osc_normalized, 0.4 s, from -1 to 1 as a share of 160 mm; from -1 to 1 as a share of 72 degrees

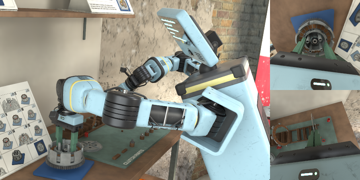R 588 -203 134, 70 -7 -71, -9 -100 0, 1. L 531 343 95, 0 0 -100, 96 -27 0, 61. Base. Camera -59 1377 602, 31 -92 -24, -94 -34 9

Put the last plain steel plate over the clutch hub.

[-0.211, 0.112, 0.270, 0.036, 0.002, 0.006, 1.00, -0.003, -0.005, 0.114, 0.000, 0.000, 0.000, -0.16, 0.000, 0.000, 0.000]
